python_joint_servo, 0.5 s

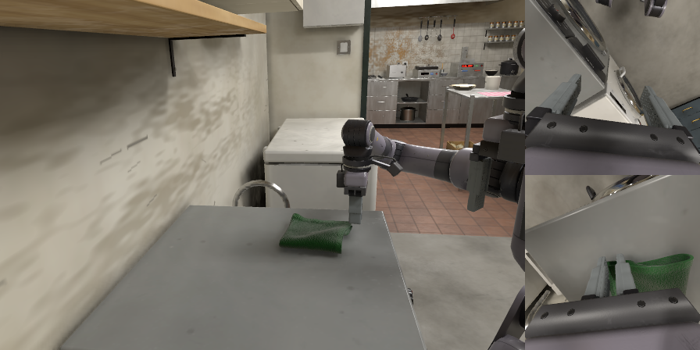R joints -60 77 85 124 -81 113 -104, 262 -459 40, 0 1 -100, 80 60 1, 15. L joints 135 -11 -104 52 -41 101 -118, 398 -69 220, 0 0 -100, 0 100 0, 94. Torso joints 227. Camera 932 122 434, -54 -79 -31, -82 58 -4
right.servo_j([-1.050, 1.350, 1.476, 2.158, -1.417, 1.968, -1.813])
right.gripper.move(0.015)
left.servo_j([2.365, -0.200, -1.819, 0.901, -0.717, 1.761, -2.054])
left.gripper.move(0.094)
torso.move(0.227)

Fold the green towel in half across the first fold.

right.servo_j([-1.050, 1.351, 1.479, 2.157, -1.416, 1.970, -1.812])
right.gripper.move(0.006)
